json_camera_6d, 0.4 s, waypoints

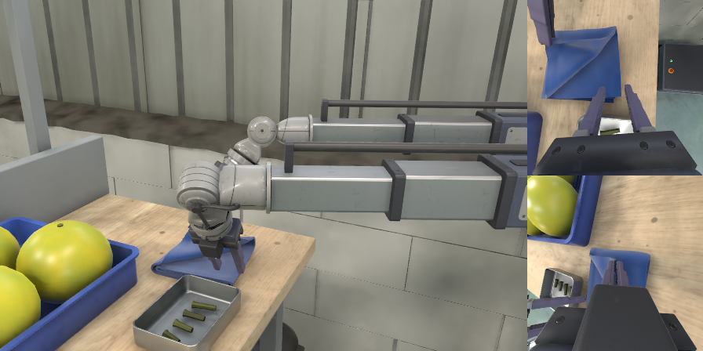R -142 101 947, -58 81 0, 23 16 96, 3. L -65 169 835, 12 64 76, 97 10 -23, 35. Camera 1402, 1 -94 -35
{"right": {"position": [-0.142, 0.101, 0.947], "rotation": [-0.778, -0.560, 0.284, 0.233, 0.162, 0.959], "gripper": 0.003}, "left": {"position": [-0.065, 0.169, 0.835], "rotation": [0.222, -0.764, 0.606, 0.968, 0.095, -0.234], "gripper": 0.035}}

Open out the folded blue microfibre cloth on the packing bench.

{"right": {"position": [-0.142, 0.101, 0.947], "rotation": [-0.777, -0.559, 0.289, 0.238, 0.163, 0.957], "gripper": 0.000}, "left": {"position": [-0.065, 0.188, 0.843], "rotation": [0.273, -0.607, 0.746, 0.959, 0.107, -0.263], "gripper": 0.035}}
